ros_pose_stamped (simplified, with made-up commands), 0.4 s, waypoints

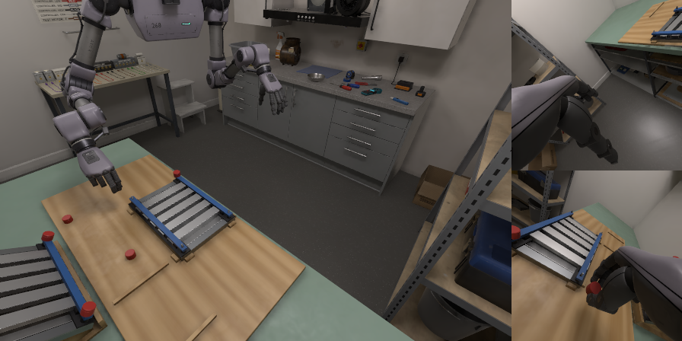R 466 -399 100, 6 7 -100, 97 21 8, 19, tips 15 28 124, 22 62 125, 5 62 125, -12 43 56, -28 40 51. L 410 260 214, 0 0 -100, -100 0 0, 96, tips 15 12 123, 26 -105 124, 5 -106 125, -16 -106 122, -40 -102 103. Base. Camera 1237 -365 634, -66 45 -60, 55 83 2
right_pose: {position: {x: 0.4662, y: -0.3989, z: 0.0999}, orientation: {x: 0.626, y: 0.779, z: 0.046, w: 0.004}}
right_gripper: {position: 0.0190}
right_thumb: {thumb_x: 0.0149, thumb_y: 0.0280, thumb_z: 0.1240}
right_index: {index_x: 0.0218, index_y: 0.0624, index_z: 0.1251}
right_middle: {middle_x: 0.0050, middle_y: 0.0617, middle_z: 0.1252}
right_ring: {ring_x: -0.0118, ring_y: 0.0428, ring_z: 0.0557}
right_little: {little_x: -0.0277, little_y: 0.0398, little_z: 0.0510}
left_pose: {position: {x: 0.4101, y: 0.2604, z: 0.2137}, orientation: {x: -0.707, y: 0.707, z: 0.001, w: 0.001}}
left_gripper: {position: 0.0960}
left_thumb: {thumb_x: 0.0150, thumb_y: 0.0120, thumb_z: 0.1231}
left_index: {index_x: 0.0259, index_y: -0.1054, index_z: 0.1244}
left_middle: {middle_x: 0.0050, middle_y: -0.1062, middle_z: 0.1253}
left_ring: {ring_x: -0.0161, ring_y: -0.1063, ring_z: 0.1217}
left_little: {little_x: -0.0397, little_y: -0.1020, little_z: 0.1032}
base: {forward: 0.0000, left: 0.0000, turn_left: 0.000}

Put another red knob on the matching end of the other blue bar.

right_pose: {position: {x: 0.5000, y: -0.3734, z: 0.0979}, orientation: {x: 0.521, y: 0.853, z: 0.007, w: 0.003}}
right_gripper: {position: 0.0048}
right_thumb: {thumb_x: 0.0162, thumb_y: 0.0413, thumb_z: 0.1203}
right_index: {index_x: 0.0209, index_y: 0.0560, index_z: 0.1231}
right_middle: {middle_x: 0.0050, middle_y: 0.0551, middle_z: 0.1224}
right_ring: {ring_x: -0.0117, ring_y: 0.0428, ring_z: 0.0556}
right_little: {little_x: -0.0274, little_y: 0.0398, little_z: 0.0510}
left_pose: {position: {x: 0.4106, y: 0.2601, z: 0.2133}, orientation: {x: -0.707, y: 0.707, z: 0.000, w: 0.000}}
left_thumb: {thumb_x: 0.0150, thumb_y: 0.0119, thumb_z: 0.1231}
base: {forward: -0.0005, left: 0.0000, turn_left: 0.000}
